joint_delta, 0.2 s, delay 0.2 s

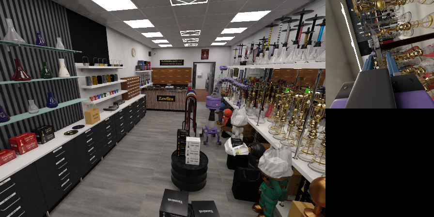R joints -69 9 14 25 3 -11 62, 429 637 579, 53 84 -14, -7 -12 -99, 38. Torso joints 273. Base. Camera 3417 -1171 1003, -96 -2 -27, -2 100 -1

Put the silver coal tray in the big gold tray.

R476517506476489513512500 B500500500
